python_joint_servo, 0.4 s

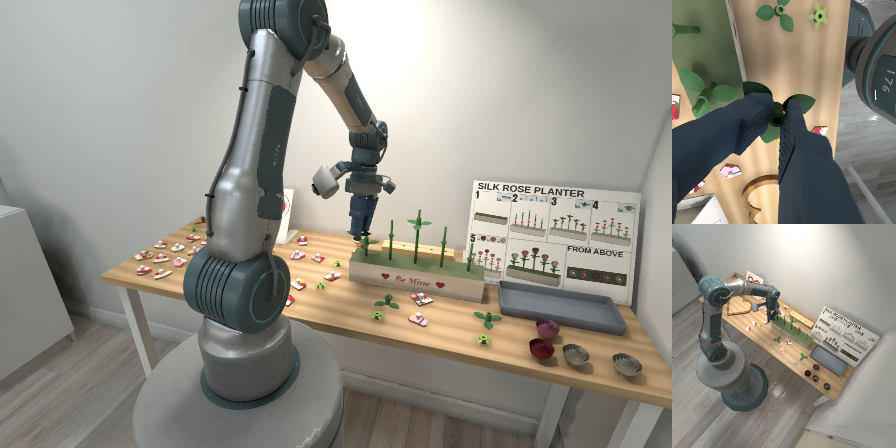R joints 14 18 113 2 58 -81, 453 -99 190, -16 7 -99, -89 41 17, 12. Torso joints 156. Base. Camera -380 -281 600, 87 25 -41, 27 -96 -2
arm.servo_j([0.248, 0.323, 1.971, 0.036, 1.016, -1.406])
arm.gripper.move(0.012)
torso.move(0.156)
base.move(0.000, 0.000, 0.000)

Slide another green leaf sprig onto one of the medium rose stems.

arm.servo_j([0.320, 0.441, 1.652, 0.042, 1.217, -1.360])
arm.gripper.move(0.000)
